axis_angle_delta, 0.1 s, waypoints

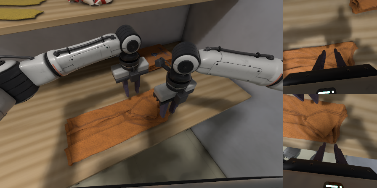R 390 -123 858, 0 0 -100, 38 -92 0, 36. L 501 21 863, 8 2 -100, 39 -92 1, 36. Base. Head -3 52. Camera 145 -4 1293, 62 -3 -78, -5 -100 0

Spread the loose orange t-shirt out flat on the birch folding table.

right position: 0.4 -0.2 -0.4; rotation: 0.75 -0.56 -0.35 0.1
left position: 1.8 -3.1 0.0; rotation: -0.78 -0.59 0.21 1.7
base: 0.0 0.0 0.0
head: 0.4 0.1
